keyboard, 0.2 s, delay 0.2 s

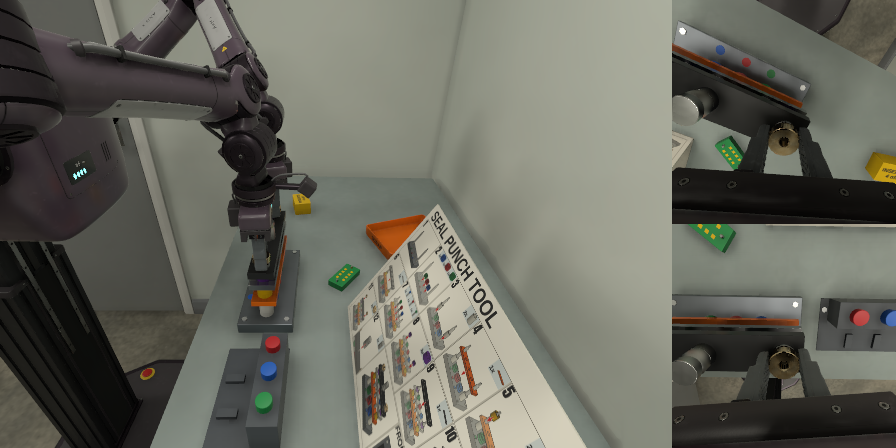R -124 383 490, -1 100 0, 14 0 -99, 31. L -132 383 673, 0 100 0, -37 0 93, 31. Base. Camera 1401, 2 53 85, 100 -3 0

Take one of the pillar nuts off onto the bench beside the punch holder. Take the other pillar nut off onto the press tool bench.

R> q24 x31 L> q24 x31
